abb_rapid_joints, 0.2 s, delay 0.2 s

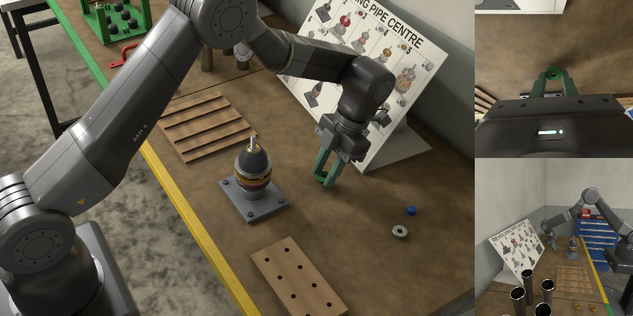R joints -4 60 58 2 83 4, 627 -19 30, -36 0 -93, 0 -100 0, 32. Torso joints 480. Base. Camera 114 -599 809, 34 64 -69, 87 -48 -2
MoveAbsJ [-4.0,60.3,57.9,1.6,82.5,3.6], vmax, fine, tool0;
g_MoveTo 31.7;
Set_torso [480.0];
Set_base [0.0,0.0,0.0];

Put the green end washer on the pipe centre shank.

MoveAbsJ [-4.5,54.9,59.5,1.8,86.4,4.1], vmax, fine, tool0;
g_MoveTo 20.6;
Set_base [-0.1,0.1,0.0];
